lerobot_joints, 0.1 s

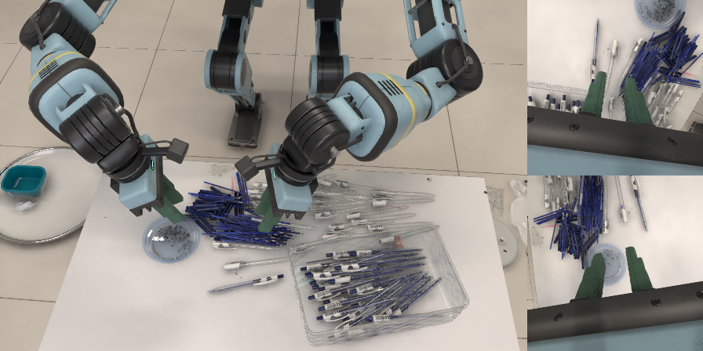R joints 119 23 -60 67 -95 94 -64, 700 -127 176, -9 37 -93, 97 23 -1, 28. L joints 111 14 -58 75 68 -86 -26, 688 17 146, 8 -36 -93, -97 -23 0, 24. Torso joints 5. Camera 1211 79 893, -63 -7 -77, -9 100 -2
{"right_j1.pos": 118.8, "right_j2.pos": 23.4, "right_j3.pos": -60.1, "right_j4.pos": 67.1, "right_j5.pos": -94.6, "right_j6.pos": 93.5, "right_j7.pos": -63.9, "right_grip.pos": 26, "left_j1.pos": 111.4, "left_j2.pos": 13.6, "left_j3.pos": -57.7, "left_j4.pos": 75.3, "left_j5.pos": 67.6, "left_j6.pos": -86.1, "left_j7.pos": -26.0, "left_grip.pos": 22, "t1.pos": 5.2}

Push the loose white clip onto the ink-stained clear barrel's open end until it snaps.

{"done": true}
